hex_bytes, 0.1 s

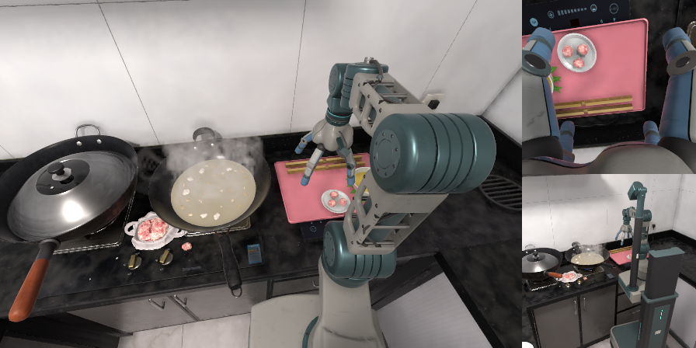R 189 505 485, -1 100 -1, -72 0 69, 160, tips 0 -93 158, 93 0 158, 0 93 158, -93 0 158. Base. Head 2 49. Camera 756, 0 75 66, 100 0 0

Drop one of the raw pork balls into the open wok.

7A176C8967FD7FD893000800800800800800800800800800800800800800800800800800
